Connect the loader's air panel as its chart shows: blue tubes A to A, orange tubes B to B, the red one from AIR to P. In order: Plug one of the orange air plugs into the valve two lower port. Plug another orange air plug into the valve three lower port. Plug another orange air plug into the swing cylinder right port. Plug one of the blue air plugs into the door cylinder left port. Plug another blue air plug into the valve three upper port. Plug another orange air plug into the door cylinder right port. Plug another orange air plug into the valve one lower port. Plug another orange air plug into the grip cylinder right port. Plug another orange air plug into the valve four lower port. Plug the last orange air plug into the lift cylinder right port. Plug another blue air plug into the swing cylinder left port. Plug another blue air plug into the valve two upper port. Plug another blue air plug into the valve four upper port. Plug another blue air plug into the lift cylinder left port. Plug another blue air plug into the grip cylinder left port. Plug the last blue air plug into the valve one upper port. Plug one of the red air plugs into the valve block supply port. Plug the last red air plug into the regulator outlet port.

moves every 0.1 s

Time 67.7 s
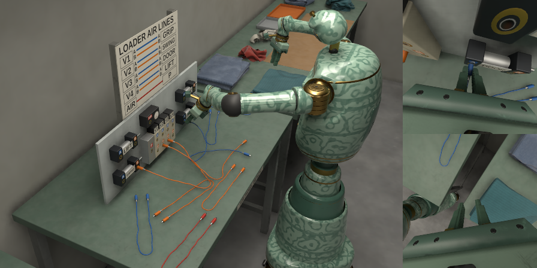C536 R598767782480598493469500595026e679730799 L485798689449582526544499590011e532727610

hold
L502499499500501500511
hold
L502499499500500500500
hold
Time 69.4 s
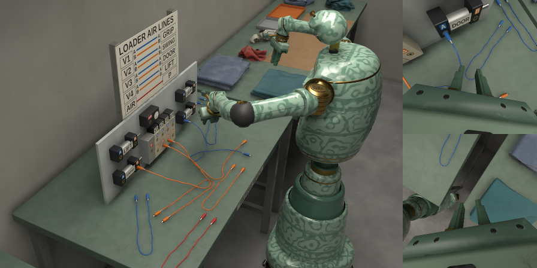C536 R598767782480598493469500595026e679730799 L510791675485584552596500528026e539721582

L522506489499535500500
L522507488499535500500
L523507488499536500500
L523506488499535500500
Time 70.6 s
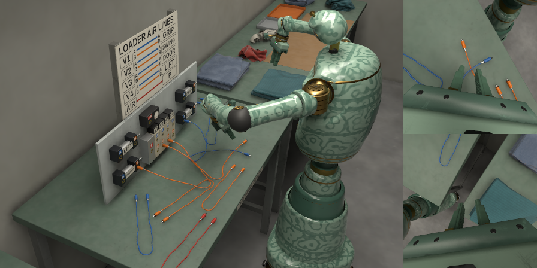C536 R598767782480598493469500595026e679730799 L538800660546587516531501405026e537729588

L523506488499534501500
L522506488499534502500
L522506488500534502500e496500514
L520506489500532501500
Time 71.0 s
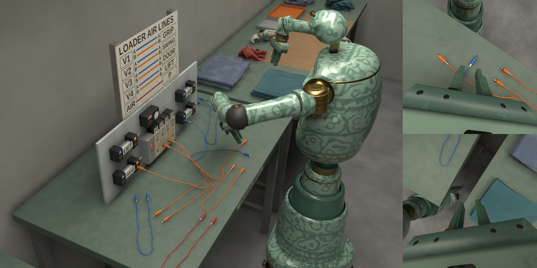C536 R598767782480598493469500595026e679730799 L548803655546588491480500402026e536730593

L517505490500528501500
L514504492500520501500
L509502495501513501500
L505501498500507500500
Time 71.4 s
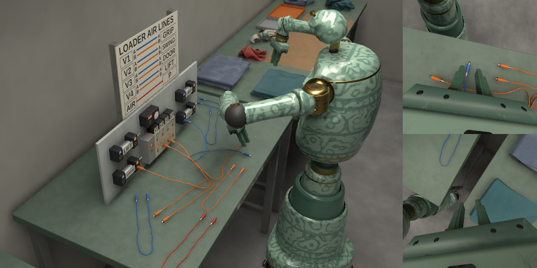C536 R598767782480598493469500595026e679730799 L554804652539589478451500413026e535731596

L501500499500502500500
hold
hold
L501505500
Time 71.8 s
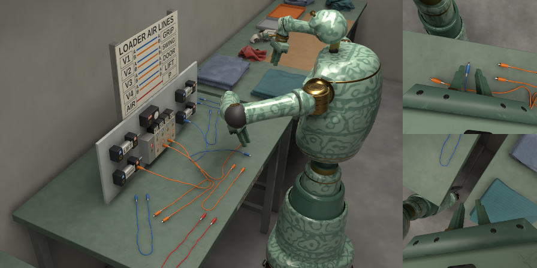C536 R598767782480598493469500595026e679730799 L554805651539589477449500414026e535731596

L502513500
L503521499
L503526498
L502525499500501500500
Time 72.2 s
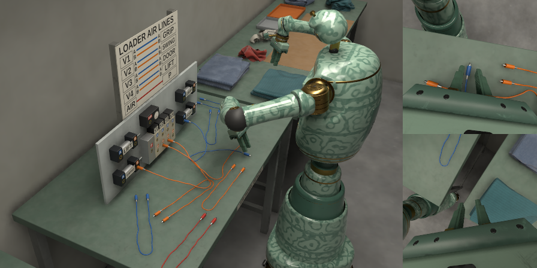C536 R598767782480598493469500595026e679730799 L555813651539589477449500414026e536736597

L501520500
L501513500
L501508500
L501504500
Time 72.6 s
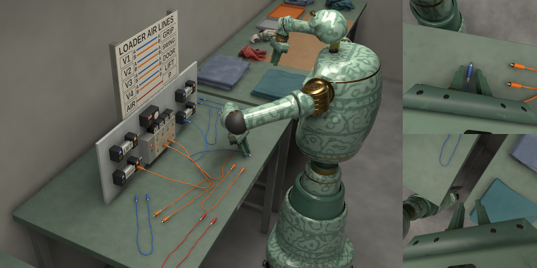C536 R598767782480598493469500595026e679730799 L555819651539589476448500414026e536740599

L500503500500500500492
hold
hold
L501503500501499500492
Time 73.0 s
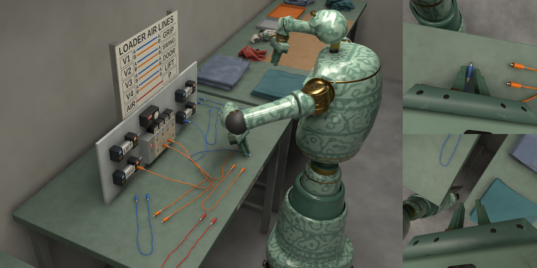C536 R599767782480598493469500595026e679730799 L555819651539589476448500414019e536740599

hold
L501503499501500500495
hold
L501503500500500500496
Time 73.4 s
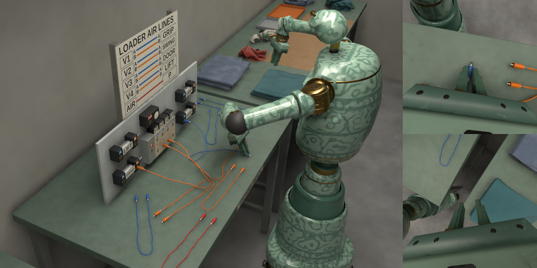C536 R599767782480598493469500595026e679730799 L555819651539589477448500414011e536740598

hold
hold
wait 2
L501494500
L501482500500498500500
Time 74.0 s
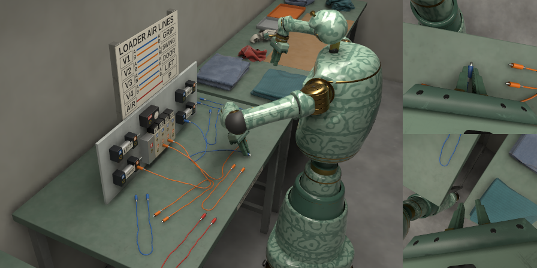C536 R598767782480598493469500595026e679730799 L555817651539589477449500414011e536740598

L499466498500492500500
L498455497500484500500
L496453496500475499500
L495455495499469499500e509471467
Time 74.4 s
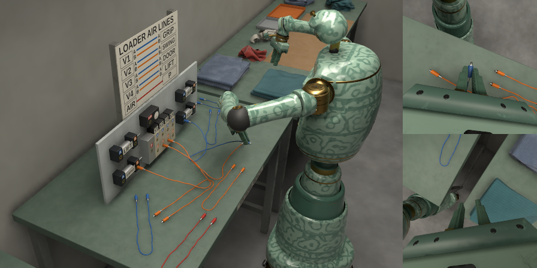C536 R598767782480598493469500595026e679730799 L553799650544589489475500403011e537730590

L495457495499466499500
L495458495500465499500
L495459495500466499500
L495459494499466499500
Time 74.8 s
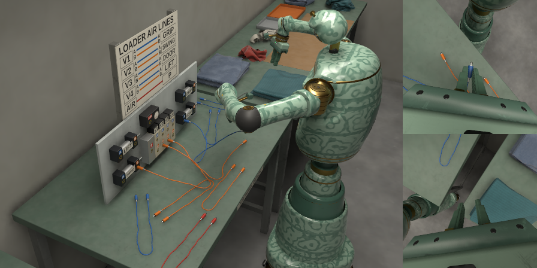C536 R598767782480598493469500595026e679730799 L551782648544589512525500403011e543721575

L494459495499466499500
L493461495500466500500
L490466495500466500500
L486472495500466499500
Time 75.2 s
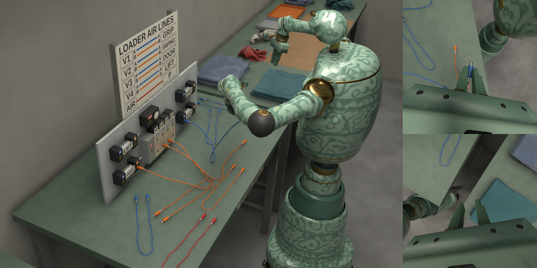C536 R598767782480598493469500595026e679730799 L547766646532589532569500428011e553717562

L480481495500466499500
L475489494500466500500
L470495494500466500500
L467498493500466500500
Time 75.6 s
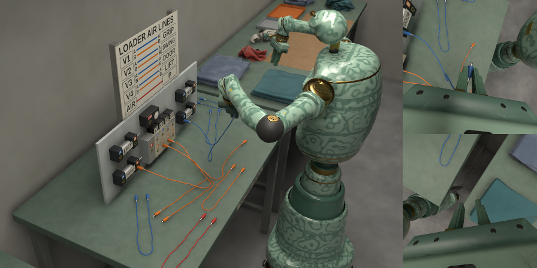C536 R598767782480598493469500595026e679730799 L536762643514589544596499471011e560718555

L466499493499466500500
L466500494499466501500
L466500494500466501500
L466500493500466501500
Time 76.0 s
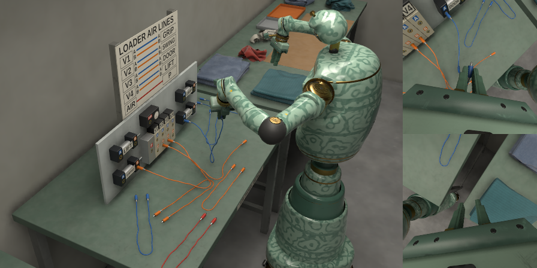C536 R598767782480598493469500595026e679730799 L521762641491589545598499521011e561719554

Re499500500 L462502494500466501500e495494504
L457505495500465501500
L450507496499466500500
L445511496499467500500
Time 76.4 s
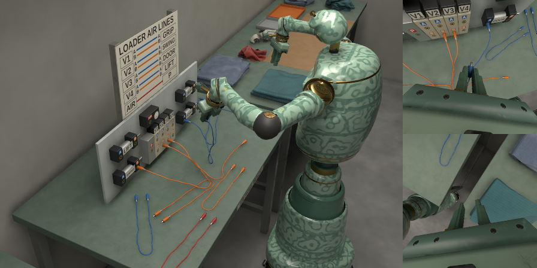C536 R598767782480598493469500595026e679730799 L502764639471589535576499565011e557716558

L442515498499468501500
L442517501500472501500
L448519506500480501500
L456520510500488501500e477500533
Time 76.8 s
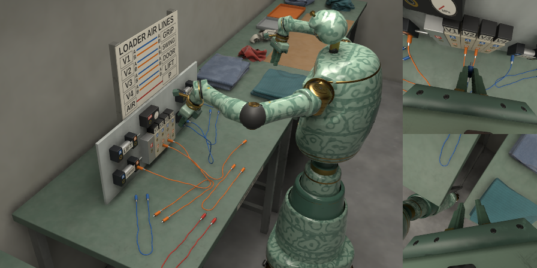C536 R598767782480598493469500595026e679730799 L478772640461589522548499588011e546715571

L470517510500494501500e483500527
L482511507
L492505504
L497502502
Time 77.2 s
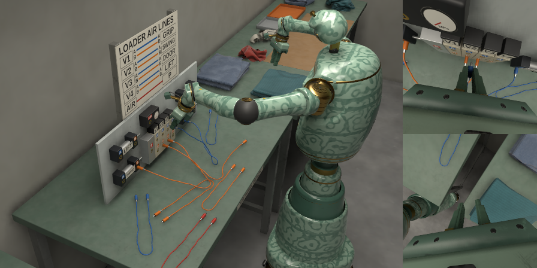C536 R598767782480598493469500595026e679730799 L471776643460589521545499590011e541715579

hold
hold
hold
L502506504
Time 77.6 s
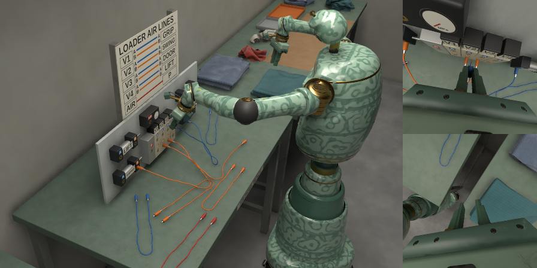C536 R598767782480598493469500595026e679730799 L471776643460589521545499589011e541715579

L503512509
L503517513500500501500
L503519514
L503520514
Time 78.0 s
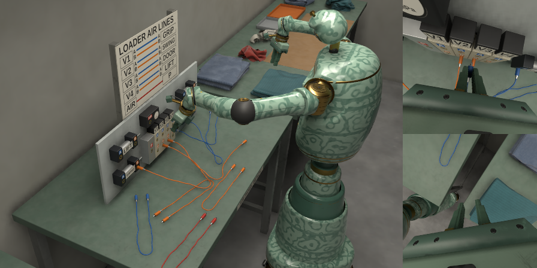C536 R598767782480598493469500595026e679730799 L472784649459589521545500589011e539718582

L501517513
L498512510
L496507508
L494502505
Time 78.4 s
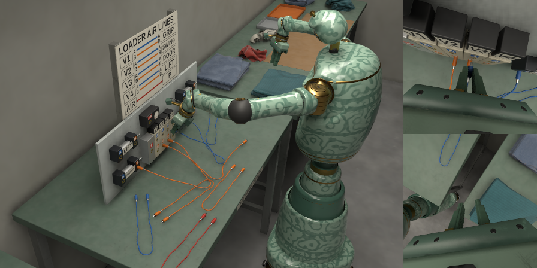C536 R598767782480598493469500595026e679730799 L471789653459589521545500589011e537720587

L494500504
L493499503
L492499504
L491499505
